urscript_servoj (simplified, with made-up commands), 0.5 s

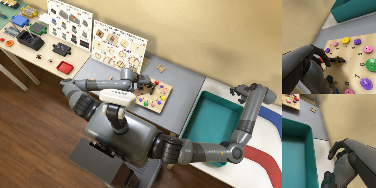R joints 35 66 -18 74 97 -77 -51, 610 -444 146, -1 -1 -100, 60 80 -1, 18, tips 17 22 108, 26 70 109, 6 44 75, -13 40 66. L joints 17 60 -42 137 39 -61 25, 443 100 83, 0 0 -100, -73 69 0, 12, tips 17 -27 108, 26 -66 109, 6 -43 74, -13 -40 66. Torso joints 608. Base. Camera -119 -221 1283, 38 24 -89, 48 -88 -4
right: servoj([0.6086, 1.1566, -0.3160, 1.2874, 1.6940, -1.3509, -0.8962])
right: rq_move(207)
right: set_thumb([0.017, 0.022, 0.108])
right: set_index([0.026, 0.070, 0.109])
right: set_middle([0.006, 0.044, 0.075])
right: set_ring([-0.013, 0.040, 0.066])
left: servoj([0.2889, 1.0490, -0.7384, 2.3979, 0.6827, -1.0730, 0.4386])
left: rq_move(224)
left: set_thumb([0.017, -0.027, 0.108])
left: set_index([0.026, -0.066, 0.109])
left: set_middle([0.006, -0.043, 0.074])
left: set_ring([-0.013, -0.040, 0.066])
set_torso([0.608])
set_base([0.000, 0.000, 0.0000])

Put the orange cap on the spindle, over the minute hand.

right: servoj([0.6078, 1.1574, -0.3158, 1.2897, 1.6935, -1.3503, -0.8950])
right: rq_move(205)
left: servoj([-0.2666, 1.2828, -0.3507, 2.4701, 0.4895, -0.9191, 0.7591])
left: set_thumb([0.017, -0.027, 0.107])
left: set_index([0.025, -0.066, 0.109])
set_base([0.000, 0.000, 0.0003])
